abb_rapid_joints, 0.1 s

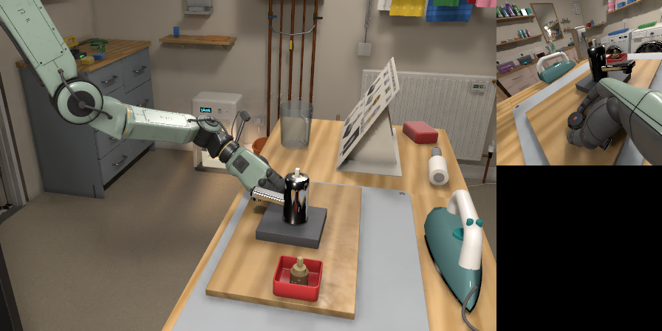R joints -28 14 58 -64 -57 155, 688 124 33, 76 14 -64, 19 -98 0, 26, tips 20 24 149, 20 85 150, 8 53 89, -14 49 80. Torso joints 841. Base. Camera 521 -963 607, 6 91 -42, 100 -6 0
MoveAbsJ [-27.6,14.4,58.0,-64.2,-56.7,155.2], vmax, fine, tool0;
g_MoveTo 25.7;
Set_thumb [20.1,24.0,148.9];
Set_index [19.6,85.0,149.8];
Set_middle [8.3,52.6,89.3];
Set_ring [-13.9,48.7,79.8];
Set_torso [840.7];
Set_base [0.0,0.0,0.0];

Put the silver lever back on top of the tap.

MoveAbsJ [-27.6,14.5,57.9,-64.3,-56.7,155.2], vmax, fine, tool0;
g_MoveTo 19.6;
Set_thumb [19.1,28.9,148.9];
Set_index [19.6,81.0,149.8];
Set_middle [8.3,52.6,89.5];
Set_ring [-13.9,48.7,79.9];
Set_base [0.1,0.0,0.0];
